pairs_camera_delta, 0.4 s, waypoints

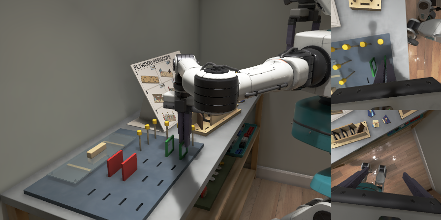R 557 -243 1204, 2 94 33, 88 -18 45, 128. L 64 107 961, 2 94 33, 90 13 -42, 5. Base. Camera 483, -2 -94 -34

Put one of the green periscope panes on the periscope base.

L: position x=+0 y=-10 z=-4 rotation rx=+0.1 ry=-0.1 rz=+0.0 grip=-5 | base forward=+0 left=+0 turn_left=+0.0
